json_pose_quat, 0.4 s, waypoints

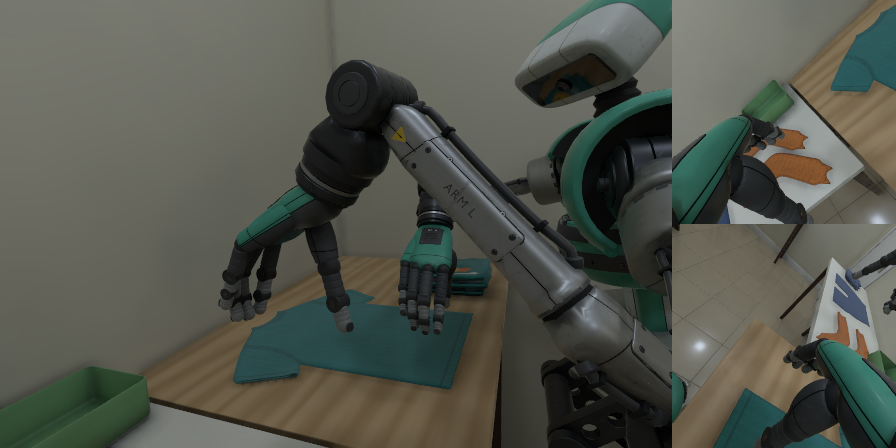R 317 137 915, 0 0 -100, 0 100 0, 96, tips 15 -8 124, 21 103 125, 4 104 125, -12 104 122, -28 102 103. L 411 420 1011, 0 0 -100, -99 13 0, 96, tips 15 8 124, 21 -103 125, 4 -103 125, -12 -103 122, -28 -102 104. Base. Camera 205 773 1160, 40 -90 -15, -92 -40 -6
{"right": {"position": [0.317, 0.137, 0.915], "rotation": [0.000, 0.001, -1.000, -0.001], "gripper": 0.096, "thumb": [0.015, -0.008, 0.124], "index": [0.021, 0.103, 0.125], "middle": [0.004, 0.104, 0.125], "ring": [-0.012, 0.104, 0.122], "little": [-0.028, 0.102, 0.103]}, "left": {"position": [0.411, 0.420, 1.011], "rotation": [0.000, 0.659, -0.752, -0.002], "gripper": 0.096, "thumb": [0.015, 0.008, 0.124], "index": [0.021, -0.103, 0.125], "middle": [0.004, -0.103, 0.125], "ring": [-0.012, -0.103, 0.122], "little": [-0.028, -0.102, 0.104]}, "base": [0.000, 0.000, 0.000]}

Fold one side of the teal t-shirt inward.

{"right": {"position": [0.317, 0.136, 0.905], "gripper": 0.084, "thumb": [0.015, -0.001, 0.126], "index": [0.021, 0.099, 0.126], "middle": [0.004, 0.102, 0.125], "ring": [-0.012, 0.100, 0.122], "little": [-0.028, 0.100, 0.105]}, "left": {"position": [0.444, 0.392, 0.999], "rotation": [-0.006, 0.580, -0.814, 0.001], "gripper": 0.084, "thumb": [0.015, 0.002, 0.126], "index": [0.021, -0.098, 0.126], "middle": [0.004, -0.101, 0.125], "ring": [-0.012, -0.098, 0.122], "little": [-0.028, -0.099, 0.105]}}
